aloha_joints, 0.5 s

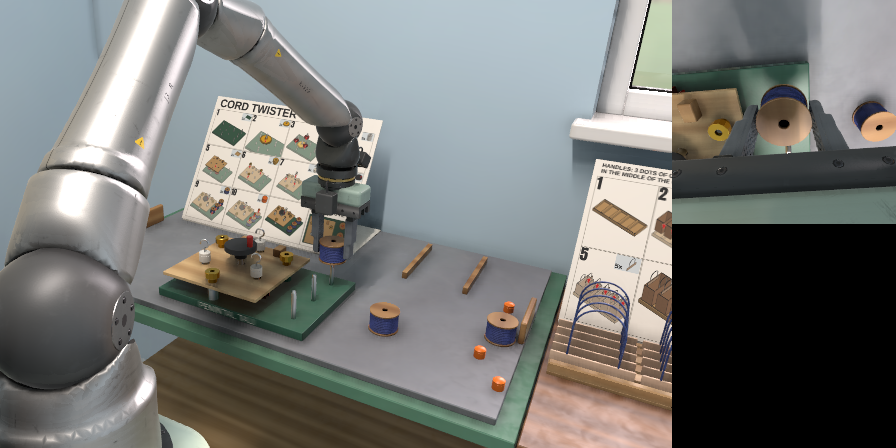R joints -24 46 -32 89 28 54 -17, 619 27 104, 0 0 -100, 0 -100 0, 49. Torso joints 480. Base. Camera -250 -387 539, 84 40 -38, 44 -89 5
[-0.420, 0.799, -0.559, 1.546, 0.484, 0.942, -0.291, 0.44, 0.480, 0.000, 0.000, 0.000]

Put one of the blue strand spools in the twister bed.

[-0.397, 0.857, -0.522, 1.556, 0.509, 0.871, -0.309, 0.35, 0.480, 0.000, 0.000, 0.000]
